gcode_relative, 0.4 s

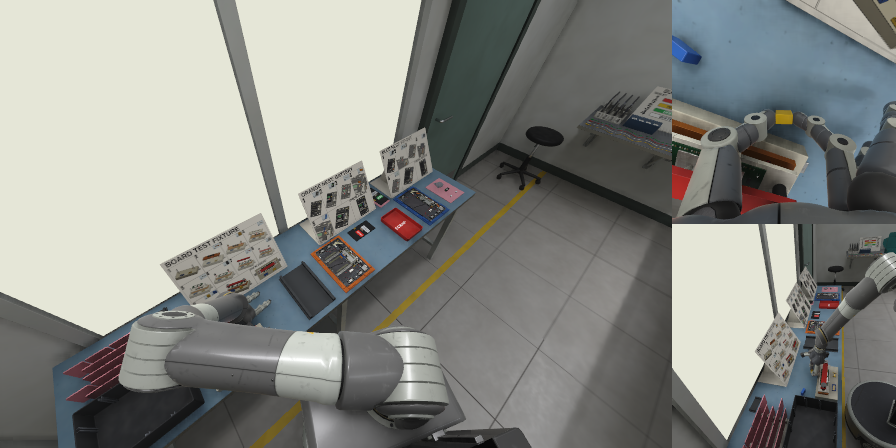R 455 397 31, 17 12 -98, 68 -73 3, 20, tips 0 -23 176, 30 125 157, 0 21 179, -30 123 158. Base. Camera 14 135 1063, 62 -19 -76, -29 -96 0

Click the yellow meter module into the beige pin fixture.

G91 G1 X0.0 Y0.0 Z0.0 A0.0 B0.0 C0.0 S2.4
M100 (thumb) 0.0 26.5 -14.0
M100 (index) 0.0 -9.3 7.4
M100 (middle) 0.0 -38.8 -25.4
M100 (ring) 0.0 -12.5 9.7
